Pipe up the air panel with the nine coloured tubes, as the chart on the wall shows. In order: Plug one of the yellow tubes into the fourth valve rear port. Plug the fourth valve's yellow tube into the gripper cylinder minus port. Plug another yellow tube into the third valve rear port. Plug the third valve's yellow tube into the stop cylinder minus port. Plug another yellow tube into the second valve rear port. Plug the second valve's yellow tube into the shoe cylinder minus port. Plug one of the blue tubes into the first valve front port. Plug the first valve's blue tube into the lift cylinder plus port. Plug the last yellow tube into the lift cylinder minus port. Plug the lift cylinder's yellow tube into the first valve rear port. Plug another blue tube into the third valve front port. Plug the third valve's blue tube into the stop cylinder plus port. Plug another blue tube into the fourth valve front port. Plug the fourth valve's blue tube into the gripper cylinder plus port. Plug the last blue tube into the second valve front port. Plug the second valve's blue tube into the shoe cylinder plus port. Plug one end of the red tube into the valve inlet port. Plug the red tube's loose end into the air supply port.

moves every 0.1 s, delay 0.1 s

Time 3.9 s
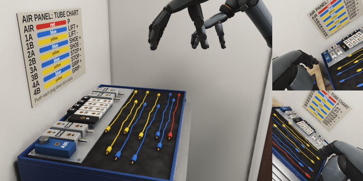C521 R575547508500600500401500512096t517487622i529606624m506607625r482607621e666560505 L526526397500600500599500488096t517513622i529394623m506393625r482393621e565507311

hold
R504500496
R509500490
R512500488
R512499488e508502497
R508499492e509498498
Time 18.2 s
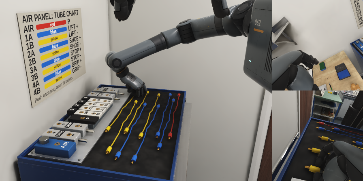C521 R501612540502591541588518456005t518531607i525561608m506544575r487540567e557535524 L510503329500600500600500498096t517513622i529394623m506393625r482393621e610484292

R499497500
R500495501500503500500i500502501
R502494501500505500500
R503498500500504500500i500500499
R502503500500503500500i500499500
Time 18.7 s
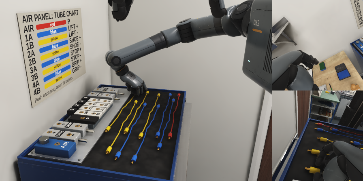C521 R501610541504591541586517453006t517531608i525563609m506544575r487540567e557534524 L510503329500600500600500498096t517513622i529394623m506393625r482393621e610484292

R501506500
R500507500
R500505500
hold
Ri500501501
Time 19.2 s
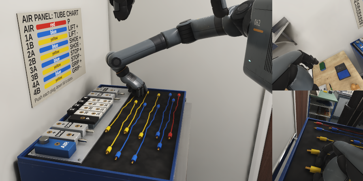C521 R502612540505591541585517451005t517531608i525561608m506544575r487540567e557535524 L510503329500600500600500498096t517513622i529394623m506393625r482393621e610484292

hold
Rt500502500i500499501
Rt500505500i500496501
hold
Rt500504500i500496501
Rt500500499i500500499m500500499r500500499
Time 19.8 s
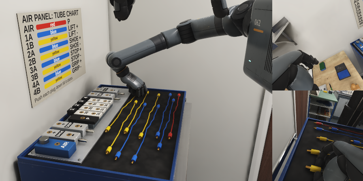C521 R502612540505591541585517451001t517533608i525558608m506544575r487540567e557535524 L510503329500600500600500498096t517513622i529394623m506393625r482393621e610484292

Rt501502498i500498499m500500497r500500497
hold
Rt501503499i500497500m500500497r500500497
Rt500503499m500500497r500500497
Rm500500497r500500497
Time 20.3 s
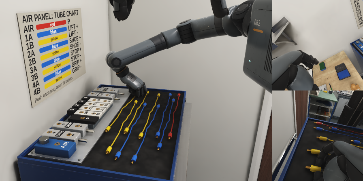C521 R502612540505591541585517451001t517534607i525558608m506544572r487540564e557535524 L510503329500600500600500498096t517513622i529394623m506393625r482393621e610484292

Rm500500497r500500497
Rm500500497r500500497
hold
R499500501m500500497r500501498
R499497501
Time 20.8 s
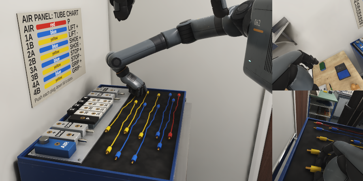C521 R502612540505591541585517451000t517534607i525558608m506544568r487540560e557535524 L510503329500600500600500498096t517513622i529394623m506393625r482393621e610484292

R499494501
R499491500r500501500
R500487500t501502500m500500501r500500501
R501484500m500500502e501490504
R500484500r500500502e502489504
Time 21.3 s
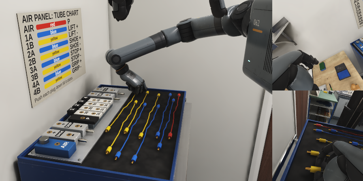C521 R501609541505591541585517451000t517534607i525558609m506544566r487542559e558533525 L510503329500600500600500498096t517513622i529394623m506393625r482393621e610484292

R500487500m500500502
R500493500
hold
hold
R492500501500500498500
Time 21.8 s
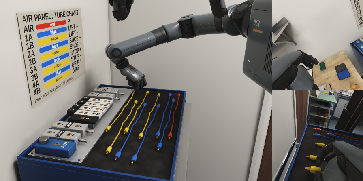C521 R501603541505591541585517451001t517534608i525558609m506544568r487542561e558530526 L510503329500600500600500498096t517513622i529394623m506393625r482393621e609484292

R483501501500500496500
R475502501499499495500
R472504501499499494500
R481509500
R491514499
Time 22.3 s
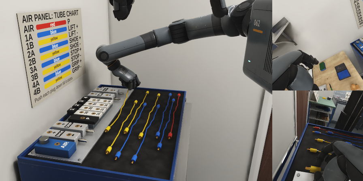C521 R492604541512592539586510451001t517534608i525558609m506544568r487542561e545535514 L510503329500600500600500498096t517513622i529394623m506393625r482393621e609484292

R498515501501500500500
R501513501
R501511501
R500509500500499500500
hold
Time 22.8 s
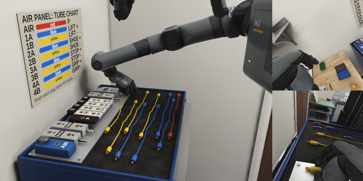C521 R490610541513591539586509451000t517534607i525558609m506544568r487542561e539539505 L510503329500600500600500498096t517513622i529394623m506393625r482393621e609484292

R500506500
hold
Ri500497498
Ri500497499m500500499
Rt500501500i500499500m500500499
Rt500499500i500501500m500500501
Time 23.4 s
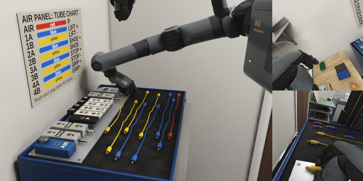C521 R490610541512591539587509451000t518534606i525558608m506544568r487542561e538540504 L510503329500600500600500498096t517513622i529394623m506393625r482393621e609484292

Rt500498500m500500501
Rt500497501i500503501
hold
hold
hold
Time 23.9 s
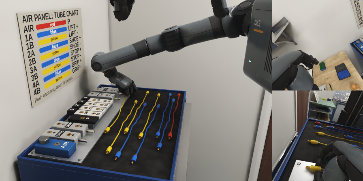C521 R490611541512591539587509451002t518533606i525559607m506544569r487542561e538540504 L510503329500600500600500498096t517513622i529394623m506393625r482393621e609484292

R500505500t499497502i500503502
Ri500504502
hold
Rt499496502
Ri500504503
hold
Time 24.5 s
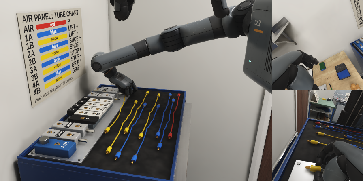C521 R490611541513591539587509451003t518532606i525559607m506544569r487542561e538540503 L510503329500600500600500498096t517513622i529394623m506393625r482393621e609484292

R500501500i500504503
R500498500t499497502i500505503
R501496499500498500500
R503496497500496500500t500501500i500502501
R504497496500494500500t501503499i500498499
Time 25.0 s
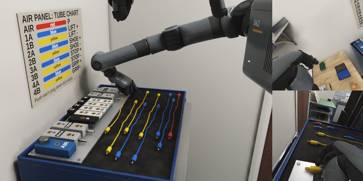C521 R490610541512591539588509453009t518529608i525564610m506544569r487542561e540539506 L509503329500600500600500498096t517513622i529394623m506393625r482393621e609484292

R504499495500493500500t500502499m500500502r500499502
R503502496500495500500t500501500m500500504r500499504
R501505498499497500500m500500504r500499504
R501507500m500500503r500499503
R500508499m500500502r500500503
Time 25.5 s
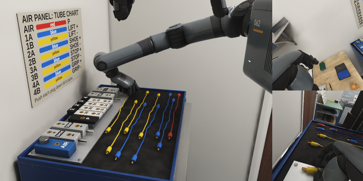C521 R491610539508591540592509461006t518531607i525562609m506544572r487541563e544538512 L510503329500600500600500498096t517513622i529394623m506393625r482393621e609484292

R500507499r500500503
Rt499500501i500501500
hold
hold
R500501499i500501501
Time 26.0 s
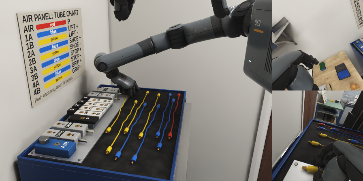C521 R492611539508591540592509462005t519531607i525561608m506544574r487541566e544539511 L510503329500600500600500498096t517513622i529394623m506393625r482393621e609484292

R500497499t498499502i500501501
R501498500
R503501500
R503504500t500500499r500500499
R502507500
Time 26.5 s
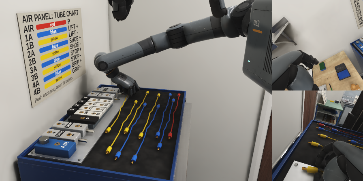C521 R492610539508591540592509462007t517530608i525562609m506544574r487541567e545538513 L510503329500600500600500498096t517513622i529394623m506393625r482393621e609484292

R501507500t500501500
hold
hold
R501505501t499499502i500499500m500500501r500500501
Rt499503502i500495500
hold
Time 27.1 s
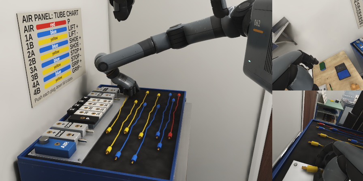C521 R492611539508591540592509462006t518531606i525562609m506544574r487541566e545539512 L510503329500600500600500498096t517513622i529394623m506393625r482393621e610484292

Ri500495500
Ri500500499
Rt499502501i500500499
Rt499499500i500497498r500500499
Rt499500500i499494498m500500497r500500497
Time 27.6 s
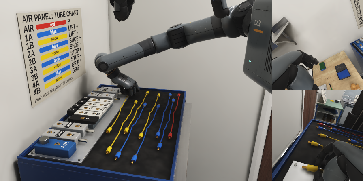C521 R492611539508591540592509462002t519533606i525560609m506544575r487541567e545539512 L510503329500600500600500498096t517513622i529394623m506393625r482393621e610484292

R501505500
Rt499501501m500500497r500500497
Rm500500497r500500497
Rm500500497r500500497
hold
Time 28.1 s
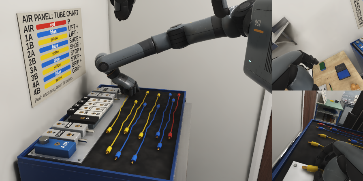C521 R493611539508591540592509461002t518532605i525558609m506544571r487541563e545539512 L510503329500600500600500498096t517513622i529394623m506393625r482393621e609484292

R500505501500500500500m500500497r500500497
hold
R499503501
R499500501m500500497r500501498
R499496501
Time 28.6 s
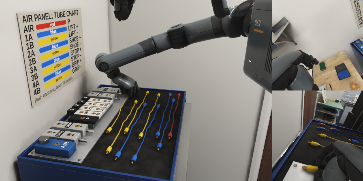C521 R493611539508591540592509461002t518532606i525558609m506544567r487541559e545539513 L510503329500600500600500498096t517513622i529394623m506393625r482393621e609484292

R499493501
R499488501t500502500i499495498
R500484500i500498500m500500501r500500501e502489506
R500484500m500500502r500500502e501488505
R501486500m500500503e502490505
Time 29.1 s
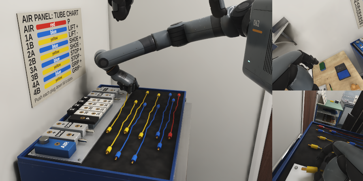C521 R492606539508591540592509461001t517532607i525556609m506544565r487542558e546536515 L510503329500600500600500498096t517513622i529394623m506393625r482393621e609484292

R501491500t501503499i500497499e499493503
Rr500499501
Rt501503499m500500501
Rt501503499
hold
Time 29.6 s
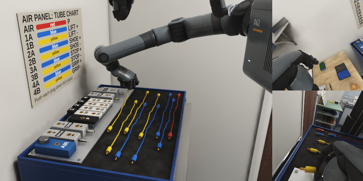C521 R492602539508591540592509461000t517533607i525555609m506544568r487541560e546533516 L510503329500600500600500498096t517513622i529394623m506393625r482393621e610484292

R504500495
R509500489500499500500e508491510
R515499483e512488514
R518499479500499500500e514490514
R520499477500499500500
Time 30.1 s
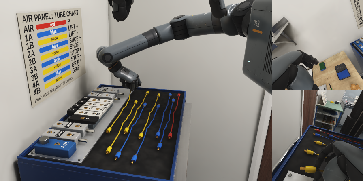C521 R496602535507591540592509462000t518534607i525555609m506544568r487541561e550530520 L510503329500600500600500498096t517513622i529394623m506393625r482393621e609484292

R520500477500499499500t501504498i500497499
R519499478500498499500m500500499
R519500477r500501499
R519500477499499500500t501503499i500498499
R519499477499499500500
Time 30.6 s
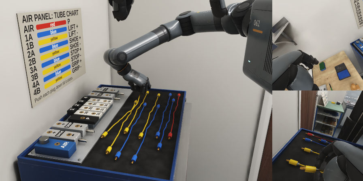C521 R506602522506591541593509465000t518534607i525555609m506544568r487541560e557527526 L510503329500600500600500498096t517513622i529394623m506393625r482393621e609484292

R519500478500499500500m500500501r500500501
R519501478500499500500t500503499
R515507482
R509516489499499499500
R504519494i500497499
